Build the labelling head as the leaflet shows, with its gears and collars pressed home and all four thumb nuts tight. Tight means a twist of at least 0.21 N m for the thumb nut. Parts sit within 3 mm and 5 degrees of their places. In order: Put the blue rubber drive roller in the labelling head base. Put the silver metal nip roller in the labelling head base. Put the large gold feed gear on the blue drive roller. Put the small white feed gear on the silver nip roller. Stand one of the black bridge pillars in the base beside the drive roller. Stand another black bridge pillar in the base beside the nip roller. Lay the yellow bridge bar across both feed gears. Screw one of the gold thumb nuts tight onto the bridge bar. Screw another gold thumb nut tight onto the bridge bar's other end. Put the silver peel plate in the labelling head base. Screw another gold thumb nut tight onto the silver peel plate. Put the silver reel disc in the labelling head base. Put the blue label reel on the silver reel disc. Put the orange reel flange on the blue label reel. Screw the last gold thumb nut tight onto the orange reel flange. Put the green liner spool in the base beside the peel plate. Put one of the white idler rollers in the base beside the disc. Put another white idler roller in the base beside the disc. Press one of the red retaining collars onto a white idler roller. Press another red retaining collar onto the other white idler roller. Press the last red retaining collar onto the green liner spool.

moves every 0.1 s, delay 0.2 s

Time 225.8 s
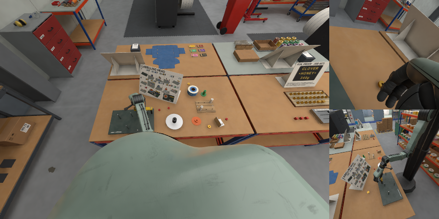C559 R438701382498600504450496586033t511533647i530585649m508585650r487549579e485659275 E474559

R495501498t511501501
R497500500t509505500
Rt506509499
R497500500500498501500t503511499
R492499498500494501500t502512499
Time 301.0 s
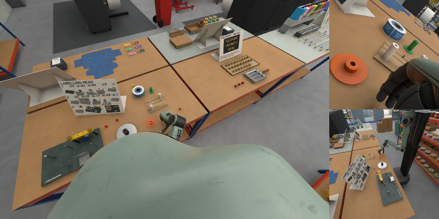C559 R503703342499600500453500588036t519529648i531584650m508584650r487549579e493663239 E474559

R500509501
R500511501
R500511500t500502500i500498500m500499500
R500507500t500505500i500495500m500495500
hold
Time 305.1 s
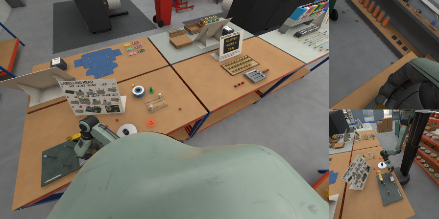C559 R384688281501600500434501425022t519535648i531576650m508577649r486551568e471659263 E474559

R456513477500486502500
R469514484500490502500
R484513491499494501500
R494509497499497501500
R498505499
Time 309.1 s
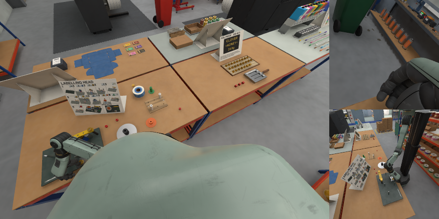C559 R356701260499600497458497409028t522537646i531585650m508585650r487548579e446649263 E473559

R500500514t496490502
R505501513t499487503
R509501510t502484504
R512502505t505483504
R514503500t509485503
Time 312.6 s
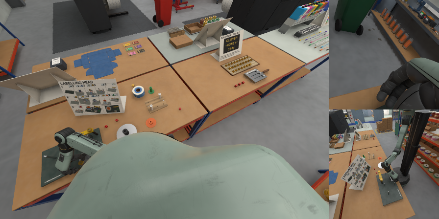C559 R359701266499600497459497409045t520521650i531585650m509585650r486548580e447649265 E474559

R504500487t502518497
R501500485499499500500t501519497
R496500485t498520496
R491499488500498501500t495515497
R488500494t494505498
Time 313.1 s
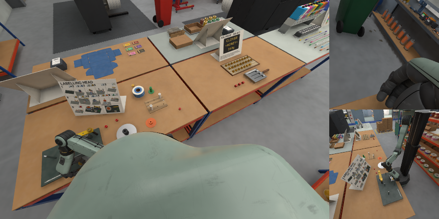C559 R361702261499600497460496409034t526531648i531585650m509585650r486548580e449651264 E473559

R488500499500499500500t497494502
R490499504500499500500t498488503
R493500509t500488503
R496500512500499500500t499487502
R500501514t498485502
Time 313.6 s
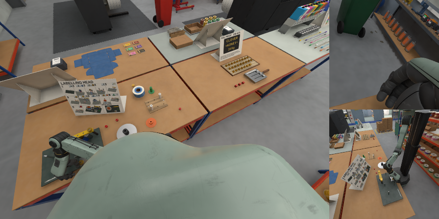C559 R355701260499600497462497408027t521539647i531585650m509585650r486548580e444648264 E474559

R505501516500499500500t498481503
R510501514500499500500t500478503
R514502507500499500500t504478503
R516503500t508484502
R512501494500499499500t508494501
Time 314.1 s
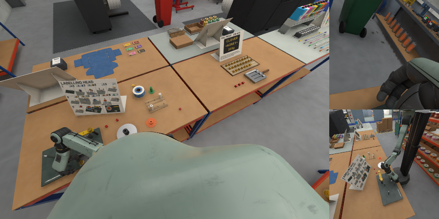C559 R356701266498600497464496407040t513525648i531585650m509585650r486548580e443646266 E474559

R508500492t505500500
R505500492500499500500t500509499
R504501491t498513499
R499500489500499500500t497515499
R494500487t498516499
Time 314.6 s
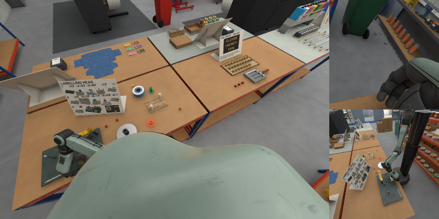C559 R361702263499600497466497406050t522515649i531585650m509585650r486548580e447650265 E474559

R488500490500498500500t496518498
R483500497t493516498
R483499504499498501500t489511498
R488499510t488503499
R495500513t493497500
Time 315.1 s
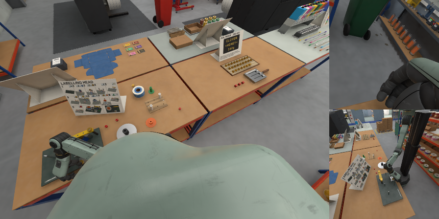C559 R357702259500600497467497406029t524536648i531585650m509585650r486548580e444648264 E473559

R499500513500499501500t496493501
R504500512501498500500t499490502
R508501510t502487502
R511501506500499500500t505485503
R513501502t507485503
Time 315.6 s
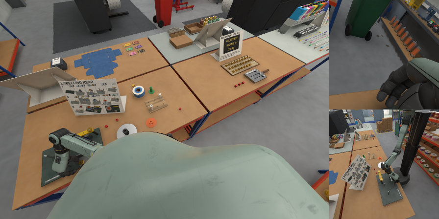C559 R356701265499600497470497405027t511539646i531585650m509585650r487548580e441645267 E473559

R511502499t511489502
Rt514495502
Rt513501501
Rt510505500
R501500499t506508499
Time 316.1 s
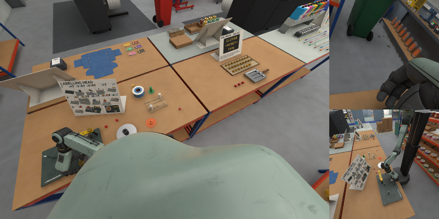C559 R359701265499600497471497404048t518518649i531585650m509585650r486548580e443647266 E473559

R504500497t503511499
R507500493t501512499
R507499490t500513499
R504500488t498514499
R498500487t497513498
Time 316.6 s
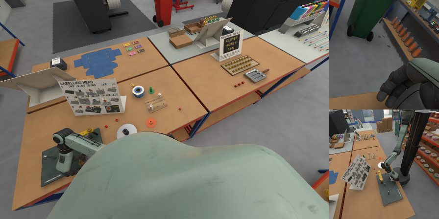C559 R361702264499600497470497405045t525520649i531585650m509585650r486548580e445648265 E474559

R493500487t495512498
R488499491t493509498
R485499497t492504499
R486499504t492500500
R490500509t494496500
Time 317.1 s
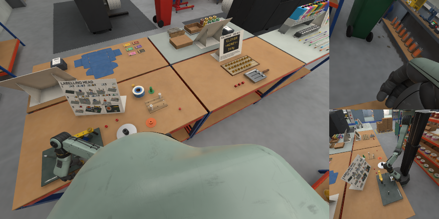C559 R359702259499600497470497405029t523536647i531585650m509585650r486548580e445649264 E474559

R495500512t496493501
R499500513t497490502
R504500513t499487503
R508501511t502484503
R512501506t505484503
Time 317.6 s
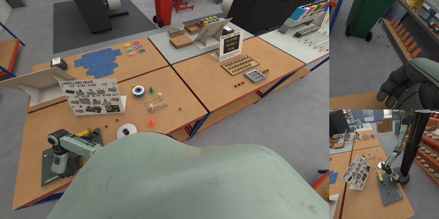C559 R355701263499600497471496404027t514539646i531585650m509585650r486548580e440645266 E473559

R514502501t509486502
R514502496t511492501
R511502493t511499501
R507501490t509505500
R504500489t505508500
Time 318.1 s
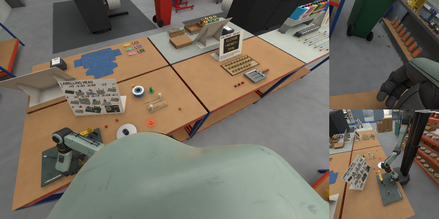C559 R360701265499600497471497404049t518516649i531585650m509585650r486548580e444647266 E474559

R499500488t502511499
R497500487t499512499
R505500490t496513499
R514499495t494511499
R514500511t495504499
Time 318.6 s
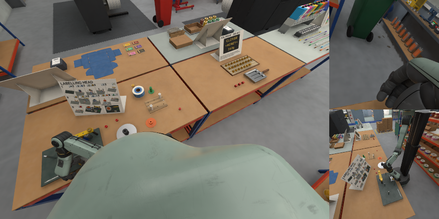C559 R361701259499600497470497405041t526525649i531585650m509585650r486548580e446649263 E473559

R507500526t497499500
R493501526501499499500t498496500
R481503519503499498500
R484502509503500499500
R494501502
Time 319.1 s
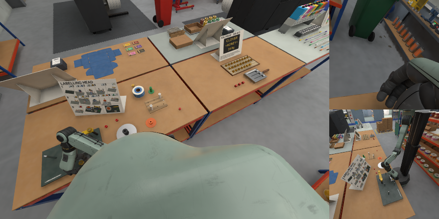C559 R363702267499600498471498404037t520529648i531585650m509585650r486548580e447650265 E473559

hold
hold
hold
hold
hold
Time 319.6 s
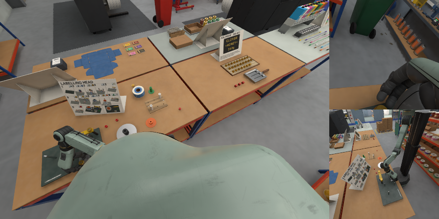C559 R360702269500600500471500404038t520528648i531585650m509585650r487548580e443647267 E473559

hold
Rt500503500i500497500m500497500
Rt500504500i500495500m500495500
Ri500495500
Rt500503500i500495500m500495500
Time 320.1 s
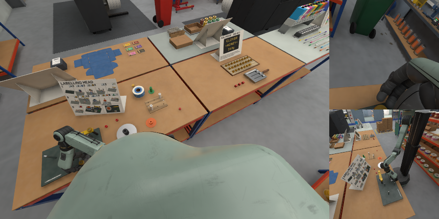C559 R360702269500600500471500404035t520529648i531583650m509583650r487548580e444647267 E473559

Rt500503500i500495500m500495500
Ri500495500m500495500
Rt500498500i500495500m500495500
Ri500497500m499500500
R500500500500508500500t501512497i499495498m499495497r500500499
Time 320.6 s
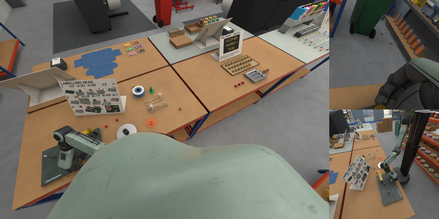C559 R360702269500600500471500404025t520532648i531576650m509577650r487548580e444647267 E474559

R500500501500522500500t502525493i498489496m499489495r500500496
R501500501500531500500t502526492i498488495m500489495
R501499500500534500500t502524493r500500496
R500499500500534500500t503526492i497486495m499488495r500500497
R500499500500534500500t505529490i497485495m499486494r500500497
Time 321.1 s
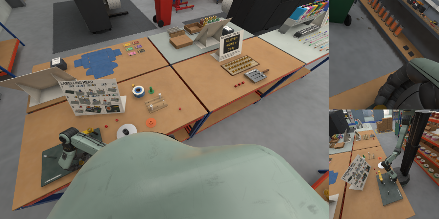C559 R360703269501600500439500420020t519535648i532574650m508575649r487548576e452652264 E474559

R500499500501533501500t505531489m499485494r500501497
R500499500501531501500r500501497
R500499500500530501500r500501497
R500500501500531500500
R500500501500531500500t509531489r500501497
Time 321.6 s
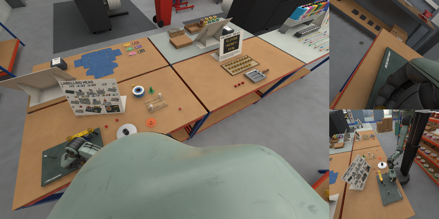C559 R360702269500600500404500471020t516534648i532572649m508575650r486550572e467659256 E473559

R500500501499530500500
R501500502499523500500
R501500501500511500500t512531489m499484493r500501498
hold
hold
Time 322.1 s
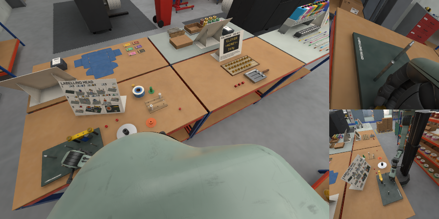C559 R360702269499600500402499520019t514535648i532572649m508575650r486550568e474661251 E474559

R500500501499501499500t511523493i497489496m500488495
Rt504508499i499496499m500496499
Rt500499500i500501500m500501500r500500501
hold
Ri500501500m500501500
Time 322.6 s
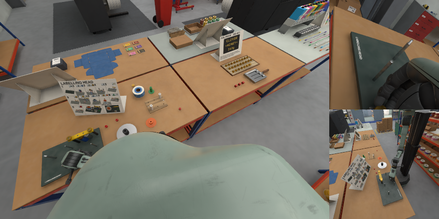C559 R360702269500600500402500521020t514534648i532572650m508575650r486551567e474661251 E474559

R501500500500500500500t501500500i500501500m500501500
Rt501498500i500503500m500503500
Rt502494500i500509500m500508500r500498503
Rt504494501i499510500m500509500r500497505
Rt504497501i499506500m500509500r501496507
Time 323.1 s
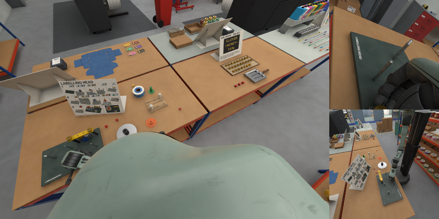C559 R360702269500600500402500521026t514532648i533576650m508577650r486551568e474661251 E474559

Ri499502500r500499510
Rt502501500m500501500r500500509
Rm500498500r500502509
Rm500497500r500501506
Rm500497500r500501504
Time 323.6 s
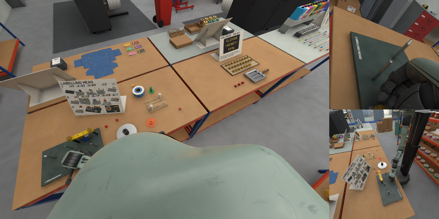C559 R360702269500600500402500521038t518528649i531584650m508587650r487548580e474661251 E474559

R500501500
Rr500501501
R500501500500498500500i499499500r499501500
R500501500500488499500r500500498
R500501500499476499500r500499498
R500501501499471500500r500499498
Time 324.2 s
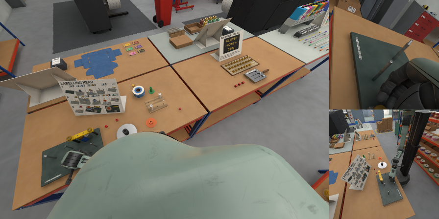C559 R360702269499600500402499520036t519528649i531584650m508584650r487549585e474661251 E474559

R500501501499469500500r500500499
R499501500499468500500r500500498
R499501500500467499500r500500498
R500501500500464499500r500500498
R500500500499462499500
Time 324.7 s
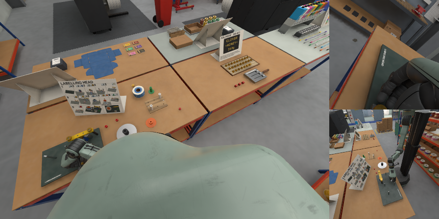C559 R360702269499600500406499467036t519528649i530583650m508584650r487548582e467659256 E473559

R499499501499461499500
R499499501499461499500t500501500m500499500
R500499501499474500500t500504500i500496500m500495500
hold
R501499500500499499500t500504500i500496500m500495500
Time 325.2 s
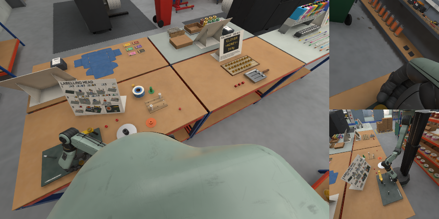C559 R360703269500600500452500412035t519529649i530583650m508583650r487548580e450651265 E473559

R501499499t500504500i500496500m500495500
Rt500504500i500496500m500495500
R499500500500501500500t500499500i500496500m500500499
R500500500500508500500i500496500m500501499
R500500500500517500500t500506499i500498500m500496499
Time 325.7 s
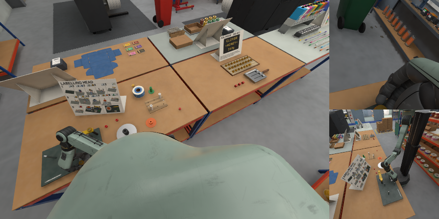C559 R360702269500600500459500409024t519533649i530577650m508577650r487548580e447649266 E473559

R500500500500520500500t502520495i499494498m500490497r500500497
R500500500500520500500t503531490i498489496m499486495r500500496
R500500500500521501500t504526492
R499500500501521501500r500500497
R499500500501521500500t507528490i498489496m500485494r500500497
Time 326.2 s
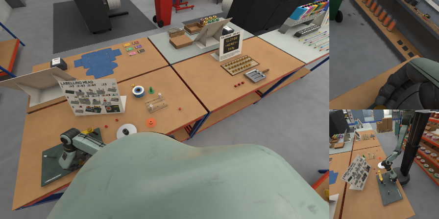C559 R360702269501600499435500424021t517535648i531574650m508576650r487548577e455654263 E473559

R499500501500521500500t509532488i498487495m500484493r500500497
R499500501500521501500t510533487m499483492r500501497
R499500501501521501500r500501497
R500499500501521500500t512532488i497487495r500501497
R500500500500521500500
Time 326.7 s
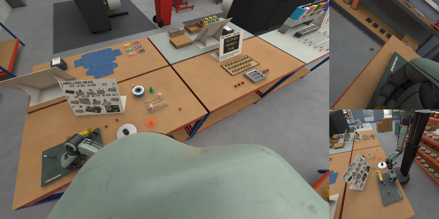C559 R360703269500600499410500456019t514536648i532573649m508575649r487549573e465658258 E474559

R499500501499514500500t515532488r500501497
R500500501
Rt517533488i496486495m500486494r500501498
hold
Rt513526492i497487496m500490496r500501499
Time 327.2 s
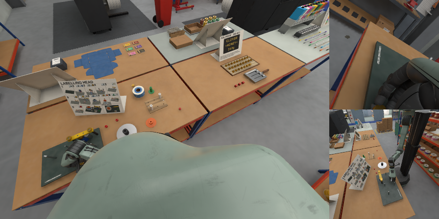C559 R360702270499600500402499482017t513537648i532574649m507572648r486551568e470660254 E474559

Rt505510498i499495499m500496499r500500501
Rt499500500i501500500m499500500
Rt500499500r500499501
Ri500501499m500501499
Rt502500500
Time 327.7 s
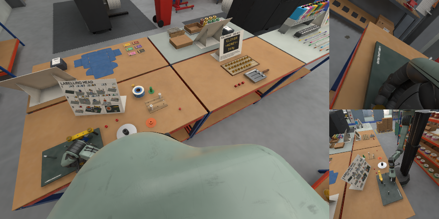C559 R360702269499600500402499482020t512535648i532575650m507573649r486551568e470660254 E474559

Rt502498500i500503500m500503500
Rt503494500i500507501m500507501r500499502
Rt506493500i499508501m501510501r500499503
Rt505495501i499505501m501507501r500498509
Rt504499500i499501500m501503500r500499510
Rt502501500
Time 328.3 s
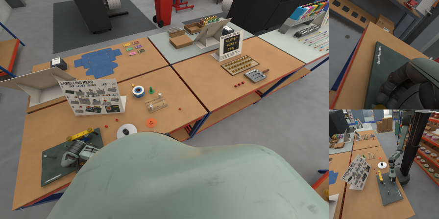C559 R360702269500600500402500482033t515529648i532582650m507581649r486549570e470660254 E474559

Rt501501500r500500508
Rr500501506
hold
Rr500500502
Rr500500502
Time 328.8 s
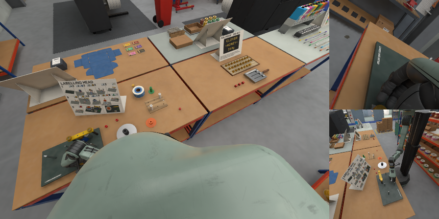C559 R360702269499600500402499482036t519528648i531583650m508584649r487548583e470660254 E474559

hold
R500499500r500500501
R500497500r500501500
R499493500r500500495
R500488500t500498500i500502500m500502500
R500481500t500495500i500506500m500505500r500500496
R501473501t501495500m500505500r500500498
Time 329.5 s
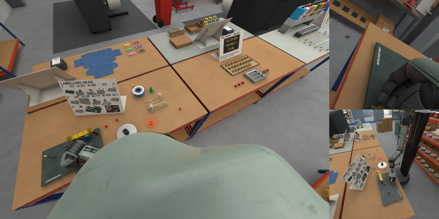C559 R360701269500600500402500482036t519528648i531583650m508584649r487549584e470660254 E474559

R505464504
R511459509
R522467519500501499500t500499500
R533480528
R543494535500502499500
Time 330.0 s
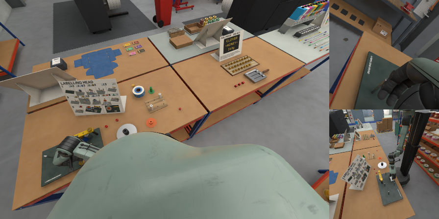C559 R363684271499600500402499482047t520523648i531589650m508589649r487549580e468659256 E474559

R550502541500503499500
R553506543
R552506543500502499500
R552506543500503499500
R552506543500503499500
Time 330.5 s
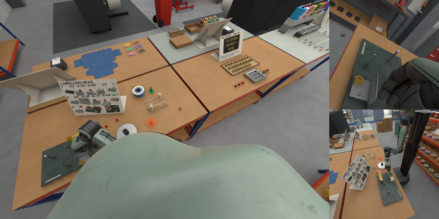C559 R387680291499600500401499486048t520523648i531589650m508589649r487549580e480662257 E474559

R552507542
R550508541
R544514536500501498500
R535521530
R522522519
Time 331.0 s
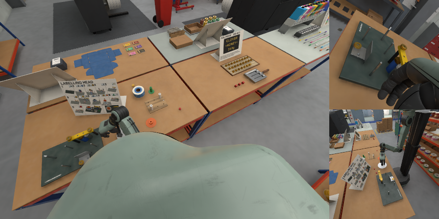C559 R415683314498600500401498490048t520523648i531589650m508589649r487549580e488663257 E474559

R510518508
R504512502
hold
R500501500
hold
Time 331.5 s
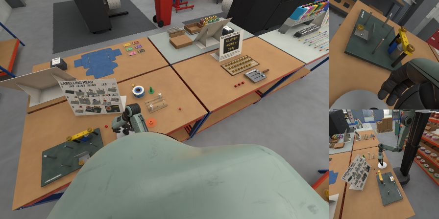C559 R426692323500600499400500490048t520523648i531589650m508589649r487549580e490663257 E474559

hold
R500504501
R500507501501500500500
R500511500
R501515499
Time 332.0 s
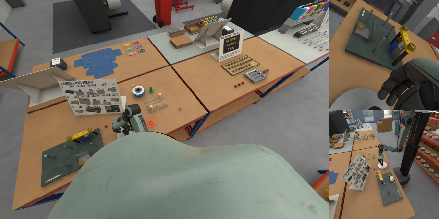C559 R426694323500600500400500490048t520523648i531589650m508589649r487549580e490663257 E474559

R500513500
R500508500t500502500i500499500m500499500
R500505500t500505500i500495500m500496500
hold
R500501500t500504500i500495500m500496500
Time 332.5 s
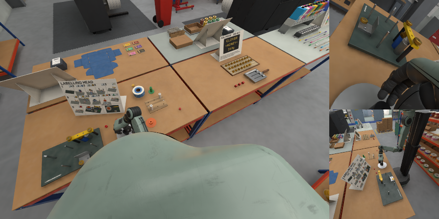C559 R426700323500600500400500490046t520523649i531589650m508589649r487549580e491663255 E474559

R500501500t500503500i500495500m500496500
Rt500503500i500495500m500496500
Rt499500500i500495500m500496500
Rt500499500i500499500m500496500
Rm500496501
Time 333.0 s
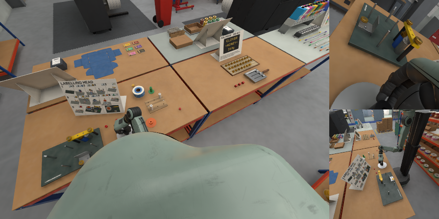C559 R426700323500600500400500490034t520528649i531581650m508582649r487549580e491663255 E474559

Rt500501500i500499500m500501500
Rt501511498i499494498m500497498r500500498
Rt501518496i499491498m500493497r500500496
Rt501518496i499490498
Rt501518496i499490498m500492498r500500496
Ri499490497r500500497
Rt501519495i498490497m499492497r500500497
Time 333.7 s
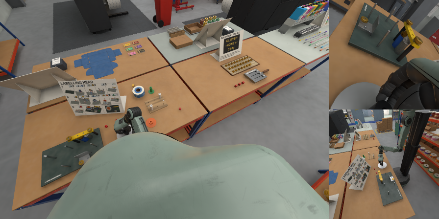C559 R426700323500600500400500490030t520530648i531579650m508579649r487549576e491663255 E474559

Rt502520495m499491497r500501497
R500498500i498489497r500501497
R500495500t502521495r500501497
R500491500t502522494i499488497r500501497
R500488500t502525493i499487496m500490496r500501497
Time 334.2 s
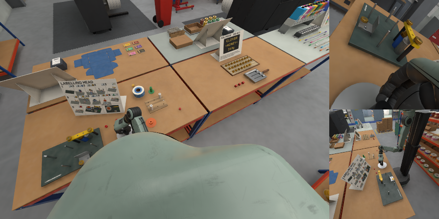C559 R426700323500600500400500490030t519530648i530579650m508579649r487549571e491663255 E474559

R500480500m500489496r500501498
R498472499i498487496r500501499
R492460498
R486450495
R475448490
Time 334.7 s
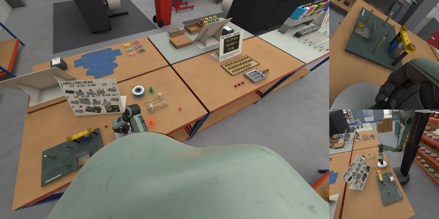C559 R426691323500600501400500490030t519530648i531579650m508579649r487551568e490663257 E474559

R465453486
R454463482
R447472479
R443483477
R441491477
